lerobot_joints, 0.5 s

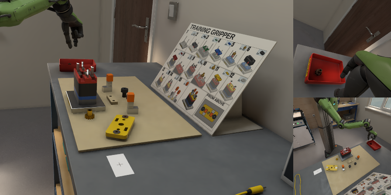R joints 35 -8 75 -74 -23, 664 -74 131, 5 -11 -99, 92 39 1, 17, tips 15 24 124, 15 70 126, 7 43 74, -10 40 66. Torso joints 817. Base. Camera -62 -948 340, 78 51 -36, 58 -81 9
{"j1.pos": 35.3, "j2.pos": -8.3, "j3.pos": 75.4, "j4.pos": -73.6, "j5.pos": -22.5, "grip.pos": 18, "thumb_x.pos": 14.9, "thumb_y.pos": 24.3, "thumb_z.pos": 124.5, "index_x.pos": 15.4, "index_y.pos": 69.6, "index_z.pos": 126.0, "middle_x.pos": 6.7, "middle_y.pos": 42.9, "middle_z.pos": 73.9, "ring_x.pos": -9.9, "ring_y.pos": 40.2, "ring_z.pos": 65.9, "t1.pos": 816.5, "forward.pos": 0.0, "left.pos": 0.0, "turn_left.pos": 0.0}

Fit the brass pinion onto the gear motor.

{"j1.pos": 29.8, "j2.pos": 0.4, "j3.pos": 95.0, "j4.pos": -87.4, "j5.pos": -10.9, "grip.pos": 18, "thumb_x.pos": 15.1, "thumb_y.pos": 24.3, "thumb_z.pos": 124.5, "index_x.pos": 15.0, "index_y.pos": 70.1, "index_z.pos": 125.9, "middle_x.pos": 6.7, "middle_y.pos": 42.7, "middle_z.pos": 73.7, "ring_x.pos": -9.9, "ring_y.pos": 40.2, "ring_z.pos": 66.0, "t1.pos": 816.5, "forward.pos": 0.0, "left.pos": 0.0, "turn_left.pos": 0.0}
